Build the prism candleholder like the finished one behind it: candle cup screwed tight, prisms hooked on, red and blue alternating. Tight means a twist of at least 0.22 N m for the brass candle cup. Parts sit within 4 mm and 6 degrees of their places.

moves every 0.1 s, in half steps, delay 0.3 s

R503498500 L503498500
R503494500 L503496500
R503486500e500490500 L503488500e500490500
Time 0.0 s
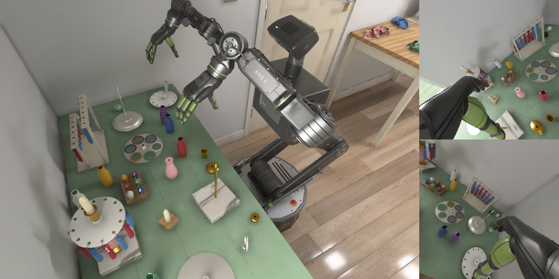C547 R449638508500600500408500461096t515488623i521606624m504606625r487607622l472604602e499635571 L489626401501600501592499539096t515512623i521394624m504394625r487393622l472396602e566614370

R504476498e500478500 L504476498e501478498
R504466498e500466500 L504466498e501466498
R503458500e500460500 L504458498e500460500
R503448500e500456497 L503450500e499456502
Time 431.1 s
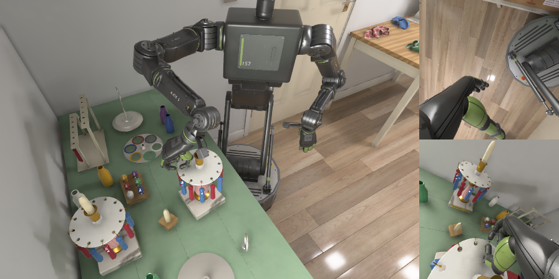C547 R472665376504600500401504491004t517533606i518558608m507545563r490543556l478541551e450600437 L614733474517562576490424564096t515512623i521394624m504394625r487393622l472396602e648671513

Rm499499507l501498505
R499496502i500499500m499500505r500497504l501500503
R497490500i500499500r500498504
R497484500r500499504l500500502
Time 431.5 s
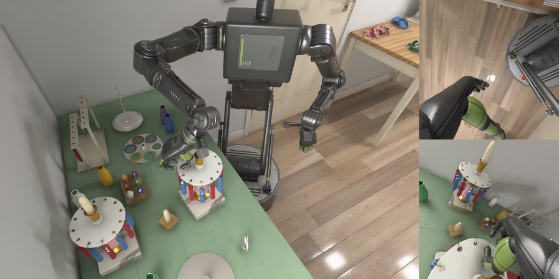C547 R472665376504600500401504491012t517528607i517566608m507544569r490542560l478541554e450600437 L614733474517562576490424564096t515512623i521394624m504394625r487393622l472396602e648671513

R496482502m500500501
R498486503r500500502
R499492502t500501500
Rl501500501
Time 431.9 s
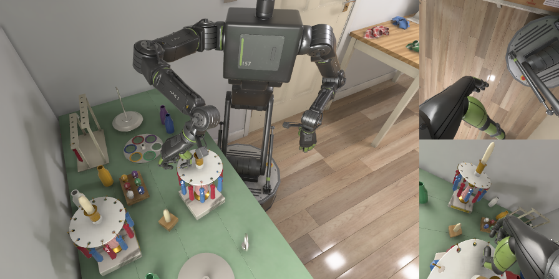C547 R472664375504600500401504491012t518528606i517566608m506544573r490540564l478540558e450599437 L614733474517562577490424564096t515512623i521394624m504394625r487393622l472396602e648671513

hold
hold
Rl500499500
hold
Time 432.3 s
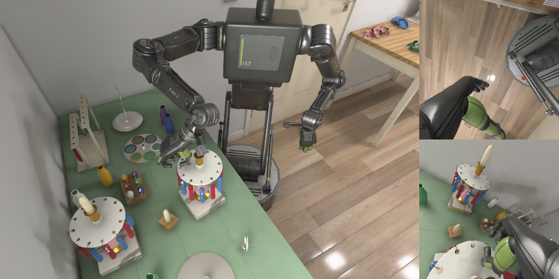C547 R471662375504600500401504491011t518528606i517566608m506543574r490540566l478540559e450599437 L614733474517562576490424564096t515512623i521394624m504394625r487393622l472396602e648671513

R484500508
R464502513500498500500
R441506517500496497500
R424510520500496497500e451500541
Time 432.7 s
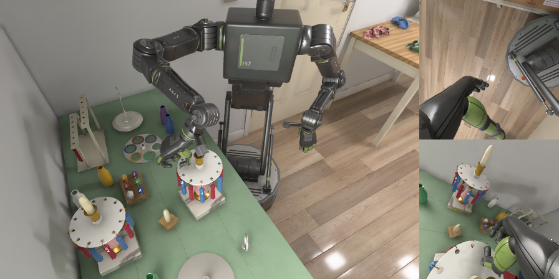C547 R471662375504600500401504491011t518529606i517566608m506543574r490540566l478539559e450599437 L614733474517562576490424564096t515512623i521394624m504394625r487393622l472396602e648671513

R408514523500496497500e448498549
R397514520500494497500
R394514520501494498500
R393514522501494498500
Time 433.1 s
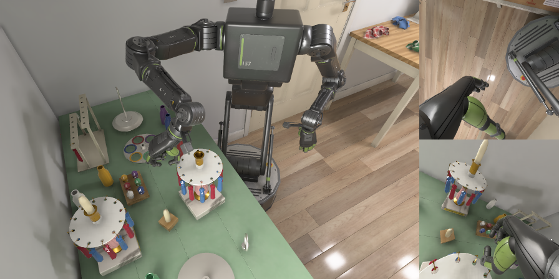C547 R460664379505600501401505488011t518529606i517566608m506543574r490540566l478539559e442599444 L614733474517562577490424564096t515512623i521394624m504394625r487393622l472396602e648671513

R393514522500494497500
R393512522500494497500e464512553
R393512522501492496500e472506546
R395512523500492497500
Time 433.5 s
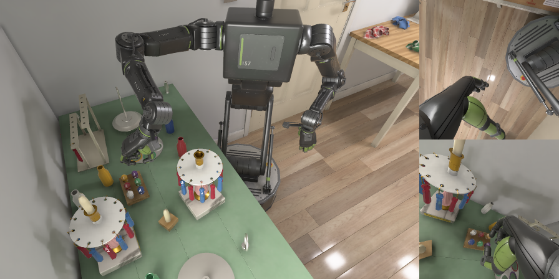C547 R437667383507600501402507484011t518529606i517566608m506543574r490540566l478539559e431602456 L614733474517562576490424564096t515512623i521394624m504394625r487393622l472396602e648671513

R394512528501494498500
R396510529501494498500
R397510530500492497500
R398510536500492497500
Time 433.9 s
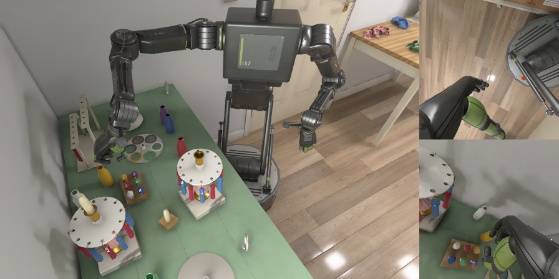C547 R413671388510599502403510478011t518529606i517566608m506543574r490540566l478539559e424604467 L614733474517562576490424564096t515512623i521394624m504394625r487393622l472396602e648671513

R401508542500492497500e489506526
R405508547502492497500
R410508554502492497500
R414510562501490498500
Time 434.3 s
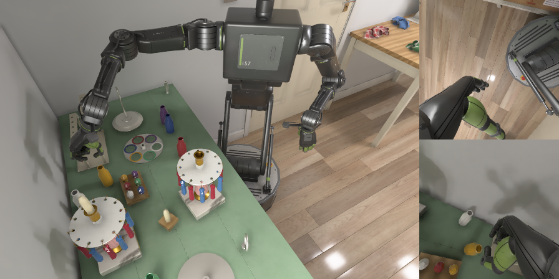C547 R390674395512599503404513473011t518529606i517566608m506543574r490540566l478539559e421607475 L614733474517562576490424564096t515512623i521394624m504394625r487393622l472396602e648671513

R432510564500492497500
R449510564500494497500
R470514555501494498500
R487516542
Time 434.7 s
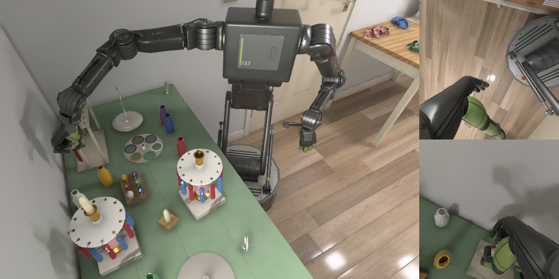C547 R370676407515599505407516467011t518529606i517566608m506543574r490540566l478539559e419609480 L614733474517562576490424564096t515512623i521394624m504394625r487393622l472396602e648671513

R498510523
hold
hold
R501498498
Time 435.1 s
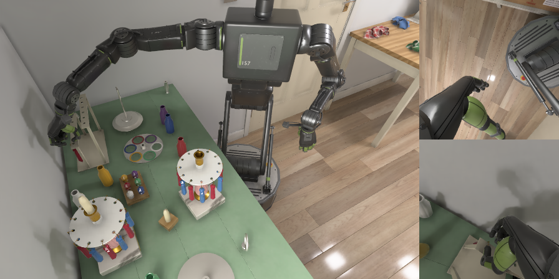C547 R362680420516598506409517464011t518529606i517566608m506543574r490540566l478539559e417611488 L614733474517562576490424564096t515512623i521394624m504394625r487393622l472396602e648671513

hold
R501500498
R501506496
R502512494500498500500
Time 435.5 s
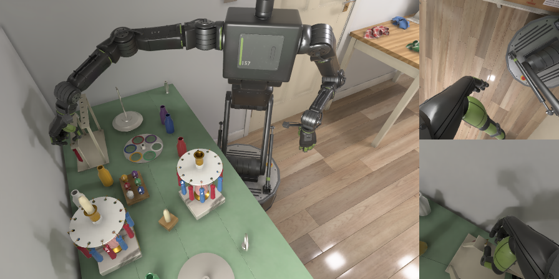C547 R362680421516599506408517464011t518529606i517566608m506543574r490540566l478539559e417611489 L614733474517562576490424564096t515512623i521394624m504394625r487393622l472396602e648671513

R501512496
R501508498
hold
hold
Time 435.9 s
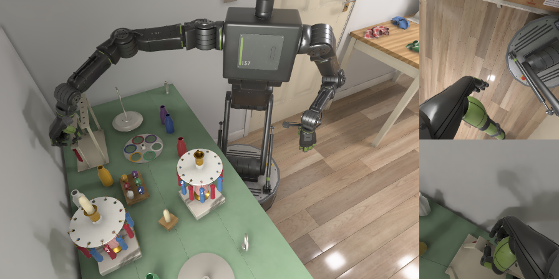C547 R361682420516598506409517463011t518529606i517566608m506543574r490540566l478539559e417612488 L614733474517562576490424564096t515512623i521394624m504394625r487393622l472396602e648671513

hold
hold
R503498500
R504498498
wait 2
Rt500499500
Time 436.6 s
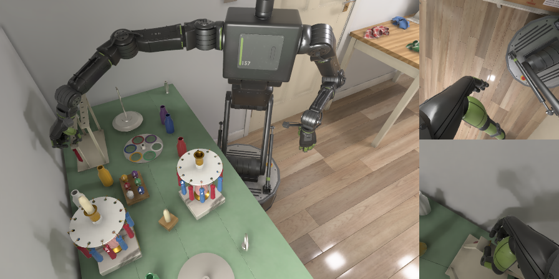C547 R361683420516598506409517463011t518529606i517566608m506543574r490540566l478539559e417612487 L614733474517562576490424564096t515512623i521394624m504394625r487393622l472396602e648671513

Rt500499501
hold
R503500500
hold
hold
R500500503
R499500504
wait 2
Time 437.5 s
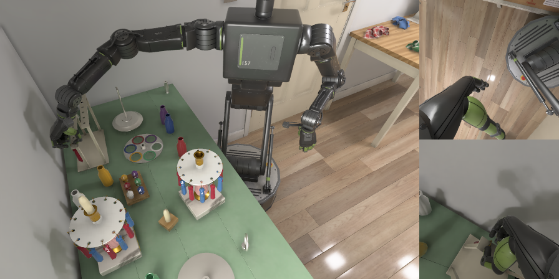C547 R362683419516598506409517463011t517529606i517566608m506543574r490540566l478539559e417612487 L614733474517562576490424564096t515512623i521394624m504394625r487393622l472396602e648671513

Rt500504500i501495500
Rt500505500
hold
Ri500495500
Ri500495500
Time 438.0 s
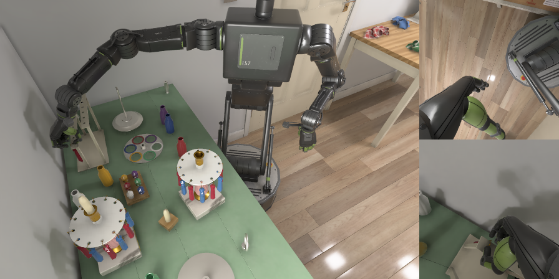C547 R361683420516598506409517463010t518529606i518565608m506543574r490540566l478539559e417612487 L614733474517562576490424564096t515512623i521394624m504394625r487393622l472396602e648671513

Rt499501500i500495500
Rt500498500i500499499
Rt500501499i501497498m500500499r500501498l501501499
Rt501503498i501496497m500500497r500500497l501501497
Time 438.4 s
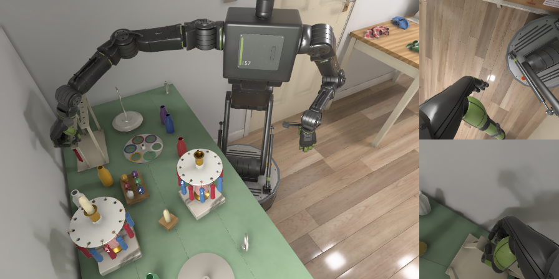C547 R361683420516598506409517463003t518533606i518559608m506543574r490540566l478539559e417612487 L614733474517562576490424564096t515512623i521394624m504394625r487393622l472396602e648671513

hold
Rt500504499i501495498m500500497r500500497l501500497
Rm500500497r500500497
R503498500m500500497l500500498
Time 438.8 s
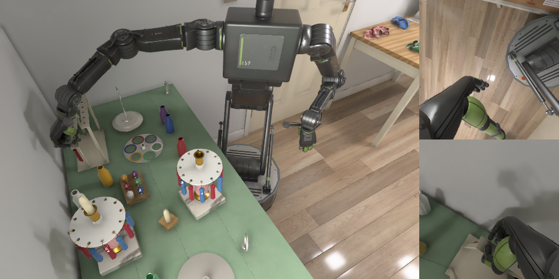C547 R361683420516598506409517463003t518533605i519559608m506543573r490540564l479540558e417612487 L614733474517562576490424564096t515512623i521394624m504394625r487393622l472396602e648671513

R503494500m500500497r500500497l500500498
R501490498
Rm500500497r500501497l500501498
hold
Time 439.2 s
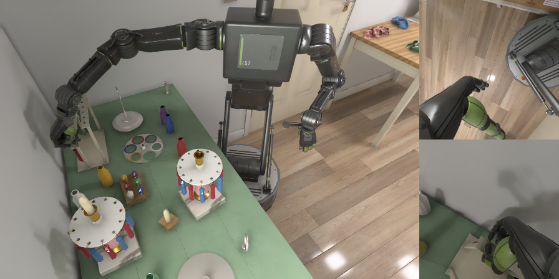C547 R361683420516598506409517463003t518533606i519559608m506543569r490540561l479540555e417612488 L614733474517562576490424564096t515512623i521394624m504394625r487393622l472396602e648671513

Rm500500497r500501498l500501498
hold
R502496501
R502490501m500501499r500501499l500501499
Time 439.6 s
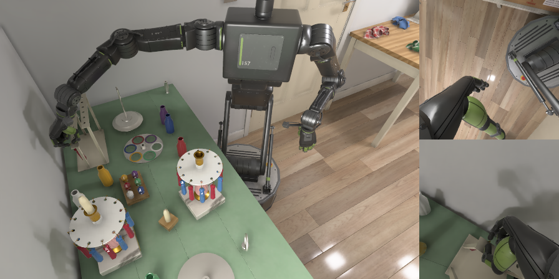C547 R361682420516598506409517463002t518533606i519558608m506543566r490541558l478540553e417612488 L614733474517562576490424564096t515512623i521394624m504394625r487393622l472396602e648671513

R502484501
R497484498
R492488494m500501499r499502499
R487492491
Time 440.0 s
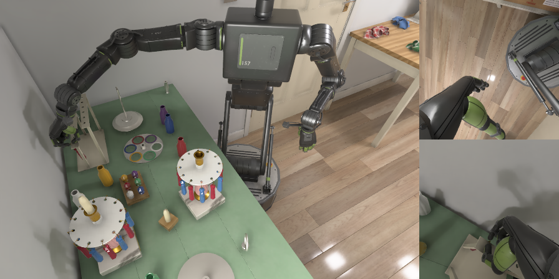C547 R361682420516598506409517463003t518533606i519558608m506544564r490541557l478541551e417612488 L614733474517562576490424564096t515512623i521394624m504394625r487393622l472396602e648671513

R483494490
R483484493
R487470493
R494456498e502482494 Le501500498
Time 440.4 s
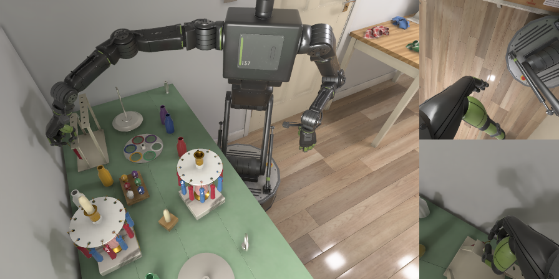C547 R359680419516598507409517463003t518533606i519558608m506545562r490543556l478542551e418612486 L614733474517562576490424564096t515512623i521394624m504394625r487393622l472396602e648671513

R500444500
R502432501
R503424500
R503422500
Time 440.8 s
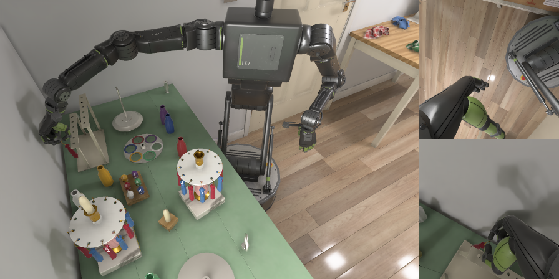C547 R356674418516598507409518463003t518533606i519558608m506545562r490543556l478542551e418610482 L614733474517562576490424564096t515512623i521394624m504394625r487393622l472396602e648671513

R506428499500502500500
R513440495500506500500
R527452490502508501500
R544464483500512503500
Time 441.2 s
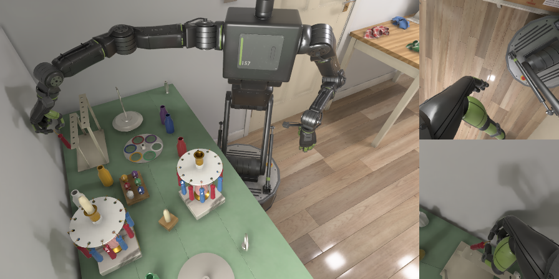C547 R356659418516598506409517463003t518533606i519558608m506545562r490543556l478542551e418606484 L614733474517562576490424564096t515512623i521394624m504394625r487393622l472396602e648671513

R559474476499520502500
R575482467499526502500e502486497
R588486462500530503500
R594490461500530503500
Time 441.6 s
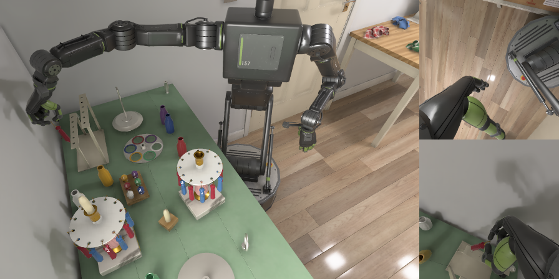C547 R361649416516599505406516469003t518533606i519558608m506545562r490543556l478542551e418603485 L614733474517562576490424564096t515512623i521394624m504394625r487393622l472396602e648671513

R592494460499530502500
R582496465500528500500
R571498470502524501500
R556498476500520500500e513486468
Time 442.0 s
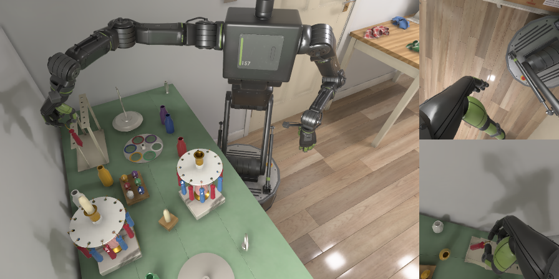C547 R379646408514599501402515489003t518533606i519558608m506545562r490543556l478542551e419600483 L614733474517562576490424564096t515512623i521394624m504394625r487393622l472396602e648671513

R544498483500514500500
R524496490500508500500
hold
R502498501
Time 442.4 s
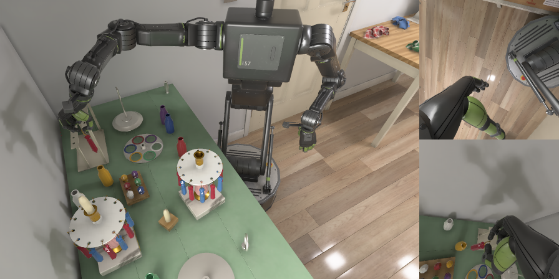C547 R394646400514599499401514508003t518533606i519558608m506545562r490543556l478542551e421598475 L614733474517562576490424564096t515512623i521394624m504394625r487393622l472396602e648671513

hold
hold
B500506496
B501517489
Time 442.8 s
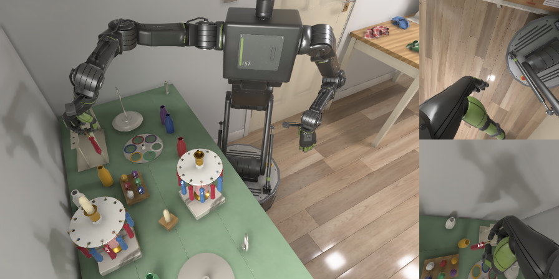C547 R397646399514599498402514511003t518533606i519558608m506545562r490543556l478542551e422597473 L614733474517562576490424564096t515512623i521394624m504394625r487393622l472396602e648671513

B501529481
B501539475
Rt501504497i500496498 B502548469
B503555464
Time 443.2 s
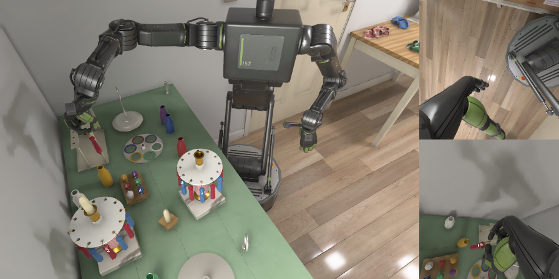C547 R397647401514599498402515513003t518533606i519558608m506545562r490543556l478542551e425597475 L615732473518562576491424564096t515512623i521394624m504394625r487393622l472396602e652671511

B504560460
B504563458
B504564457
B503562459
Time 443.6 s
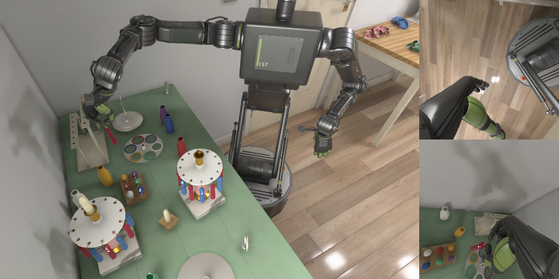C547 R410645411513599497403514521003t519534606i518559608m506545562r490543556l478542551e443597482 L633733463525562574497424565096t515512623i521394624m504394625r487393622l472396602e672671497

B503558462
B503553465
R497500500 B502545470
B501535477
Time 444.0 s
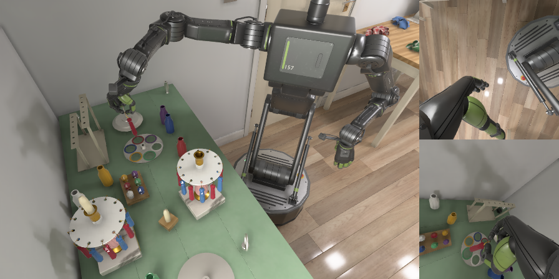C547 R426645424513599495407514533003t519534606i518559608m506545562r490543556l478542551e468597490 L654733446534562570505424565096t515512623i521394624m504394625r487393622l472396602e697671476

B501524484
B501512491
hold
hold
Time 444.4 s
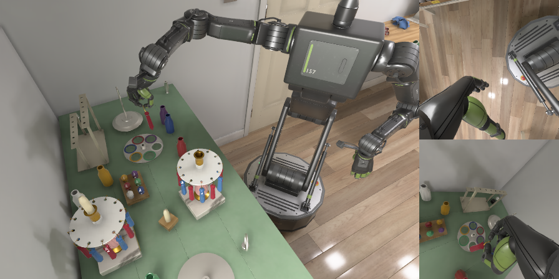C547 R440645431512599494410514542003t519534606i518559608m506545562r490543556l478542551e487597494 L669733433540562567511424564096t515512623i521394624m504394625r487393622l472396602e713671459

hold
hold
hold
R517500487500504500500
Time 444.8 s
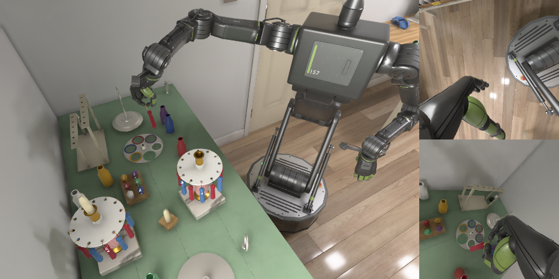C547 R441646433513599494411514543003t519534606i518559608m506545562r490543556l478542551e489597495 L670733431542562566512424564096t515512623i521394624m504394625r487393622l472396602e715671456

R526510477502510501500t499503498i501495497
R535516468502514501500
R542518461500518503500
R551520453500520503500
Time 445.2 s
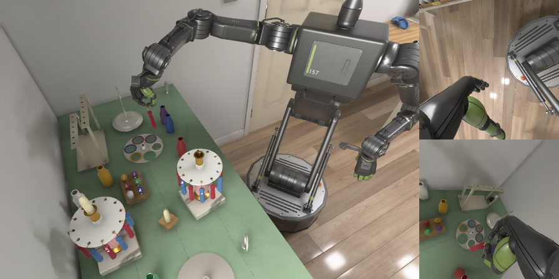C547 R442646432513599494412514544003t519534606i518559608m506545562r490543556l478542551e489597494 L670733431542562566512424564096t515512623i521394624m504394625r487393622l472396602e716671456

R558524446502522501500
R563526439500526500500e514500432
R566528439502528501500
R563528442502528501500
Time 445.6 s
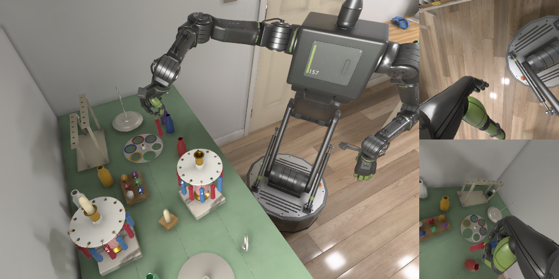C547 R450650424510599493418512556003t519534606i518559608m506545562r490543556l478542551e490598485 L670733431542562566512424564096t515512623i521394624m504394625r487393622l472396602e716671456

R557524447500524503500
R549520456500520503500
R542516461500516500500
R534512470500510500500
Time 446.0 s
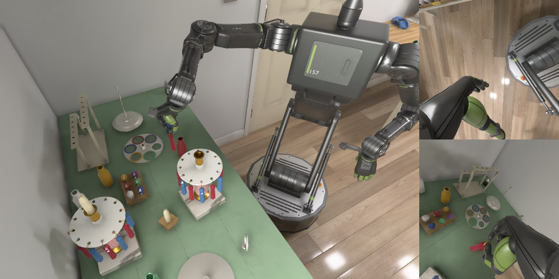C547 R464657410508599492431511571003t519534606i518559608m506545562r490543556l478542551e494599470 L670733431542562566512424564096t515512623i521394624m504394625r487393622l472396602e716671456

R523508477500506500500
R514504488
hold
hold
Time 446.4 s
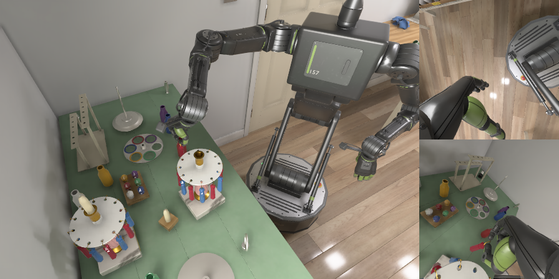C547 R473661401506599492440510579003t519534606i518559608m506545562r490543556l478542551e498602459 L670733431542562566512424564096t515512623i521394624m504394625r487393622l472396602e716671456

hold
hold
hold
R499496504
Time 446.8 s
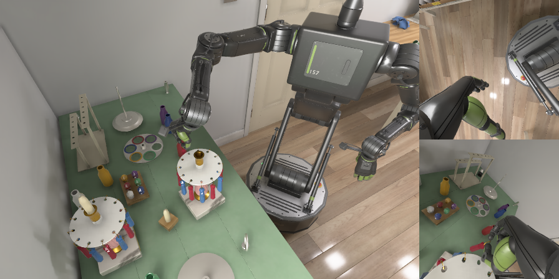C547 R474662399506599492441510580003t519534606i518559608m506545562r490543556l478542551e499603457 L670733431542562566512424564096t515512623i521394624m504394625r487393622l472396602e716671456

hold
hold
hold
R508498489505496503500e513492478
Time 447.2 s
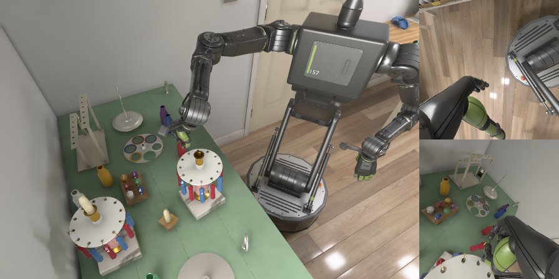C547 R474662400506599492441510580003t519534606i518559608m506545562r490543556l478542551e499603457 L670733431542562566512424564096t515512623i521394624m504394625r487393622l472396602e716671456

R515498476509492504500
R518496471512490504500
R517498476512492504500
R516498482508494503500
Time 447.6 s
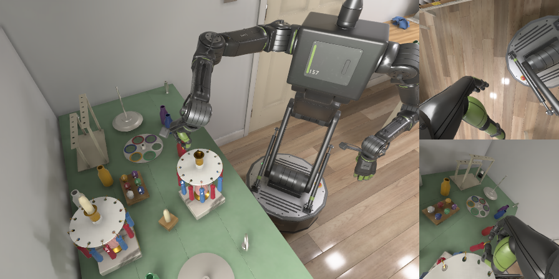C547 R475662398505600495439508579003t519534606i518559608m506545562r490543556l478542551e500602455 L670733431542562566512424564096t515512623i521394624m504394625r487393622l472396602e716671455

R512498487
R507500493
R504502498
R503504500
